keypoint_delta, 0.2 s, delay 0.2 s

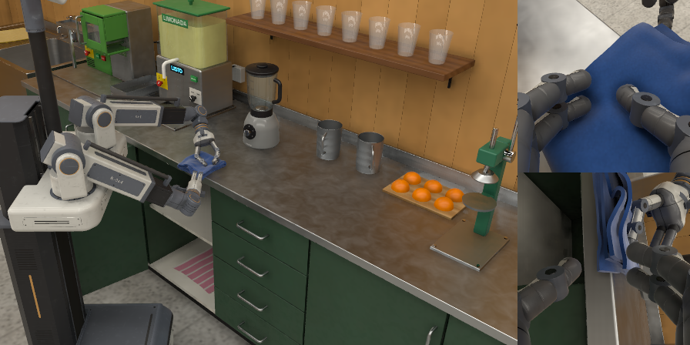R -245 1167 2005, 0 16 99, 21 -97 16, 36, tips 0 -27 145, 12 26 147, -12 26 147. L -201 1145 2135, 25 57 -78, -96 22 -15, 19, tips 0 19 146, 12 -18 146, -12 -18 146. Camera 2073, 0 49 87, 100 -1 0

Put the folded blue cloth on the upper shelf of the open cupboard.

R500500503500505500501496502t500500500i500500500m500500500 L501501499494501500502499500t500501500i500500500m500499501
